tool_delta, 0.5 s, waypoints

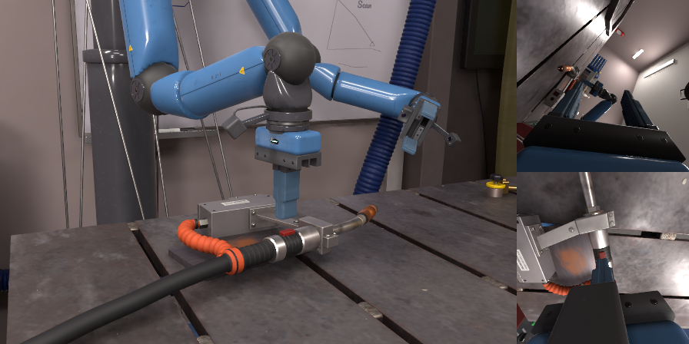R 43 239 777, 0 100 0, 62 0 -78, 0. L 326 165 1080, -31 11 -94, 35 -91 -22, 70. Camera 333, 0 23 97, 100 -1 0

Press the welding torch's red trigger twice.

R502499528500500498500 L500500500500501500500
